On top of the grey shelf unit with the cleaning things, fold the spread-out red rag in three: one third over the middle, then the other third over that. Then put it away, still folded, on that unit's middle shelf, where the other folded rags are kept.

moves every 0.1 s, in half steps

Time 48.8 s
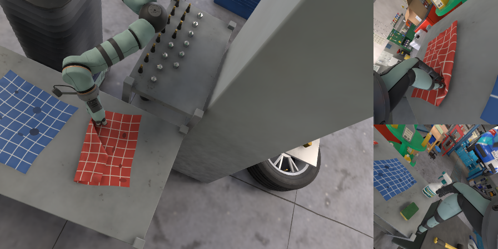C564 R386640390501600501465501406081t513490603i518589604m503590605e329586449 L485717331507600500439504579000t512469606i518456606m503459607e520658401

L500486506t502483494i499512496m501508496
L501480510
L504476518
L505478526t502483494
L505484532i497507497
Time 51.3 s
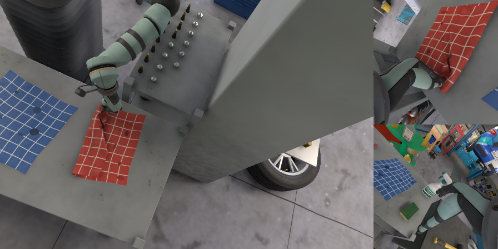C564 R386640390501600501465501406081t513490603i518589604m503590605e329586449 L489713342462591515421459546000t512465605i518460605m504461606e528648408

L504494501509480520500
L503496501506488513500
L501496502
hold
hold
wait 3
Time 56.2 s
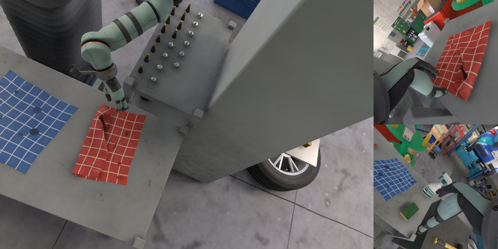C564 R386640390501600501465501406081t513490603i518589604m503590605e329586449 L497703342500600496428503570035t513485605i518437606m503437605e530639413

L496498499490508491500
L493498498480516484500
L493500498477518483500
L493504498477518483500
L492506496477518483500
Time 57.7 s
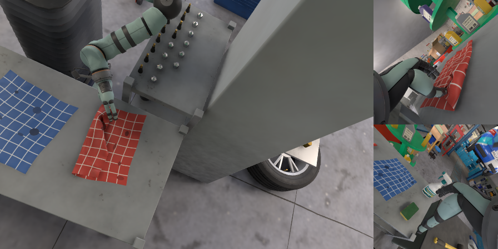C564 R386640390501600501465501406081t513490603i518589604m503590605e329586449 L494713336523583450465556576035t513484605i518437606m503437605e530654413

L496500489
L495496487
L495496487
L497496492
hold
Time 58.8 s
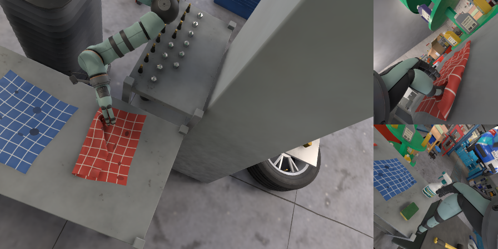C564 R386640390501600501465501406081t513490603i518589604m503590605e329586449 L492714332523583450465555576024t513479605i518443606m503441605e529657411

L497500503503500501500t500496500i500507500m500505500
L496500501508500504500t500496500i500507499m500505500
L497498499510500505500t500496500i500508499m500505500
L498496501510500505500t500495500i500507500m500505500
L497496503510500505500t499495500i500505500m500505500
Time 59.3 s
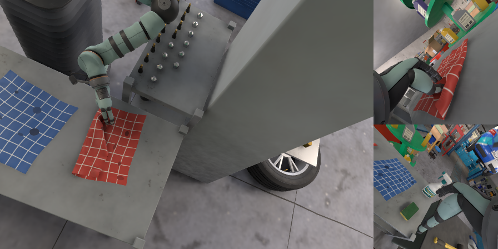C564 R386640390501600501465501406081t513490603i518589604m503590605e329586449 L492715332520587455464549579010t513474605i518454606m503449605e529656411

L497496503510500505500t499495500i500506499m500505500
L497496503510500505500t500495500i500506498m500506500
L498494505510500505500t500494500m500506500
L498492505t500494500i500504499m500506500
L499488503503498501500t500493499m500506499
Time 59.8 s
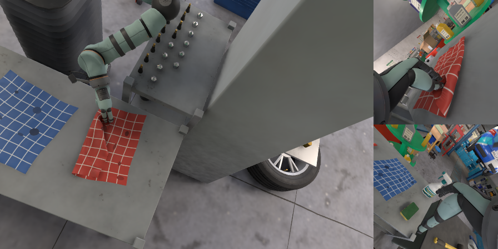C564 R386640390501600501465501406081t513490603i518589604m503590605e329586449 L491715333517591463462541583000t512469605i518458605m503457606e529653411

L504478505504494505500t500492499m500505500
L508470510508490512500i499502499m500501499
L508470512514486516500t501489497i499506498m500503498
L511474513515482520500t501484494i499509496m501505497
L515478514518480521500t502482493i499511495m501506497
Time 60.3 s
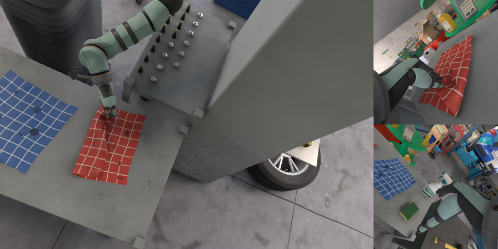C564 R386640390501600501465501406081t513490603i518589604m503590605e329586449 L493709335509596473449527581000t513467606i519458606m503460605e530646412

L516480516518478521500
L516484516519478523500t501483494i496510496
L516490516519480523500
L516498516519480523500
L516504516519478523500i499511495
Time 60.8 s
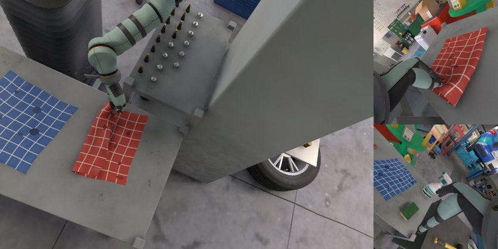C564 R386640390501600501465501406081t513490603i518589604m503590605e329586449 L497707339491599491430500572000t512466605i517458605m504460605e531638415

L516510516518478521500
L513514514517482519500
L511518513514486516500
L508522512510488511500
L505514509505494507500
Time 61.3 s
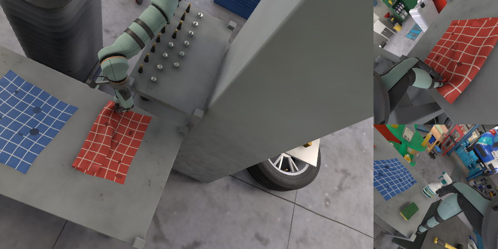C564 R386640390501600501465501406081t513490603i518589604m503590605e329586449 L500713343474597502421478558000t513466606i520458605m504460606e531638415

L500502506501498502500
hold
hold
L501496502i497510496
L504496501t500491496i497505498m500499499
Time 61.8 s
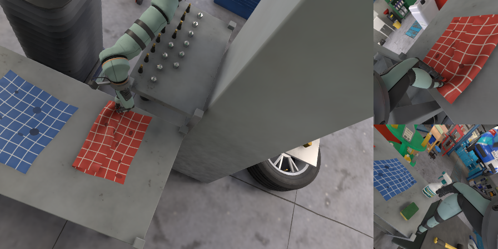C564 R386640390501600501465501406081t513490603i518589604m503590605e328586449 L501713343474596502421477557000t513466606i520458606m504460606e531638415

L508496499t500504499i498493500m500489500
L511494501t499513499i499488500m500483500
L513492500t500515499i499484500
L515490499t500512500i499487500m500490500
L516488499t500506500i499493500
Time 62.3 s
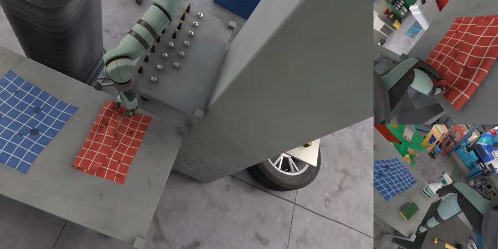C564 R386640390501600501465501406081t513490603i518589604m503590605e329586449 L504712342473596502421477557023t512479604i518443606m504443605e531637416

L520486497t500502500i500498500
L521480495
L519472489500502500500
L510468473499512492500
L500468458499524485500
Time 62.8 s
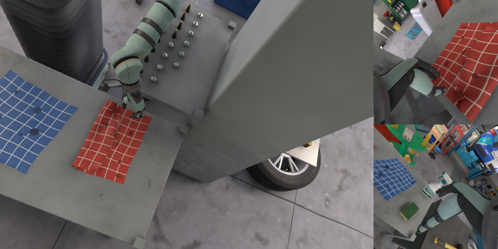C564 R386640391501600500465501406081t513490603i518589604m503590605e328586449 L509707339476597503423479560027t513480604i518441606m504441605e531635416

L497470448499530484500
L496476446498530482500
L496480446498528482500
L497482448498528482500
L496484451496530482500
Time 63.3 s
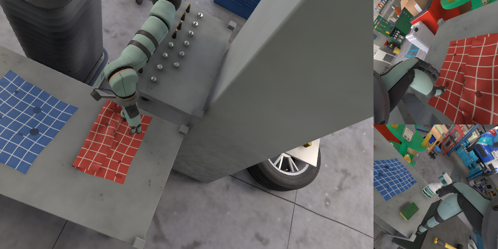C564 R386640390501600501465501406081t513490603i518589604m503590605e329586449 L509702323494600507440490580027t513480604i518441606m504441605e527645408

L496488451496530482500
L497492448498530482500
L497496448498530482500
L497500448496530482500
L495504449496528482500
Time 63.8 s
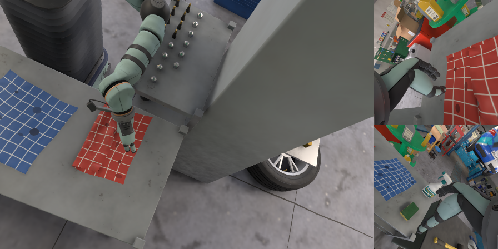C564 R386640390501600501465501406081t513490603i518589604m503590605e329586449 L509701308512599505465500594027t513480604i518441606m504441605e520652399

L496508451496528482500
L498512450497530484500
L498516450498530482500
L496518451498530482500
L495522449496530482500
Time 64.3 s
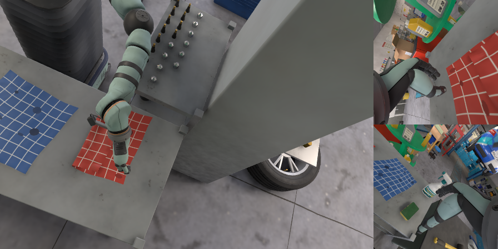C564 R386640390500600500465501406081t513490603i518589604m503590605e329586449 L509705293529596499492504600027t513480604i518441606m504441605e508659390

L496524453497528484500
L499514473497518491500
hold
L499496504497500499500
hold
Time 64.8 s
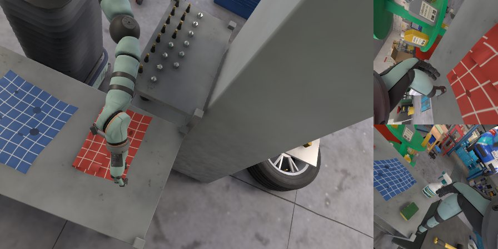C564 R386640390501600501465501406081t513490603i518589604m503590605e329586449 L509709286535593493506506600027t513480604i518441606m504441605e500661386

hold
L497520503
L494542502500498500500
L497538503
L499524504
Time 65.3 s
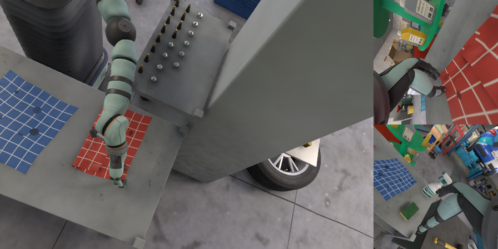C564 R386640390501600501465501406081t513490603i518589604m503590605e329586449 L509716286535593493505506600027t513480604i518441606m504441605e497664385

L499510504
hold
hold
Lt501501501
L499504504t501498501i501503500m500503500
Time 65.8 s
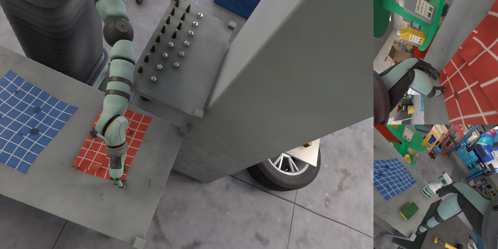C564 R386640391501600500465501406081t513490603i518589604m503590605e329586449 L509717286535593492505506600026t512480604i517441605m504441605e496664385

L500504506t501496500i501505500m500505500
L501504508498500501500t501495500m500505500
L501504510t501494500i500506500m500505500
L501504510497500499500i500506500m500505500
L501504510496500499500t501495500i500507500m500505500
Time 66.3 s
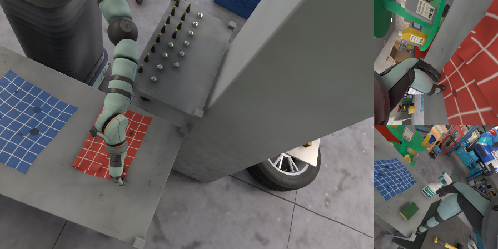C564 R386640391501600500465501406081t513490603i518589604m503590605e329586449 L509717287536593491505508600016t511475605i518445606m504448605e499665387

L501504510496500501500t501495500i500507500m500505500
L503504509494500500500t501495500i500508499m500505500
L501506510494500500500t501495500i500508499m500505500e518498509
L501504510496500499500t501495500i500508499m500506500
L501504508496500501500t501495500i500506499m500506500
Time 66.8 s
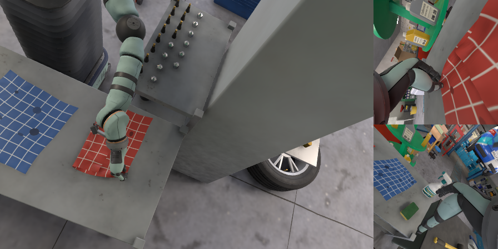C564 R386640391501600500465501406081t513490603i518589604m503590605e329586449 L509717288535592485505514599001t511468605i517453606m504455606e505664390

L500504506t501495500i500507499m500506500
L502502506500500500500i500504499m500502499
L501500504t502492497i500508497m500505497
L501496504502500499500t503486495i499512496m500507496
L497490503508500499500t503484494i499513495m501508496
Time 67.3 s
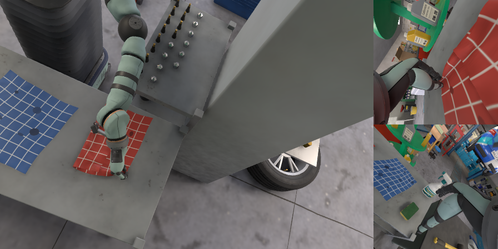C564 R386640390501600501465501406081t513490603i518589604m503590605e329586449 L509717289535592485505514599000t511467605i518456606m503457606e506664390

L492478503514500497500
L487462505510500492500t502488496i498509497m501505498
L481450511502500489500t501491497i498506498m500504498
L475444513496500482500
L469446515493498479500t502490497
